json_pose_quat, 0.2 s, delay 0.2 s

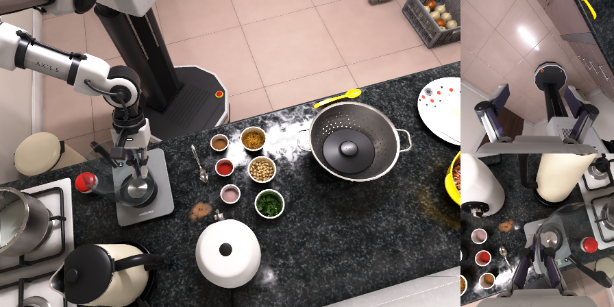R 475 -564 208, 19 -48 -86, -85 -52 10, 7. L 564 246 430, 0 0 -100, 0 -100 0, 96. Camera 829 -641 872, -25 31 -92, 86 50 -7
{"right": {"position": [0.475, -0.564, 0.208], "rotation": [0.172, 0.848, -0.458, 0.204], "gripper": 0.007}, "left": {"position": [0.564, 0.246, 0.430], "rotation": [0.001, -1.000, 0.000, 0.001], "gripper": 0.096}}

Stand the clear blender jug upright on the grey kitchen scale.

{"right": {"position": [0.473, -0.563, 0.193], "rotation": [0.180, 0.849, -0.458, 0.195], "gripper": 0.000}, "left": {"position": [0.564, 0.248, 0.430], "rotation": [0.000, -1.000, 0.000, 0.001]}}
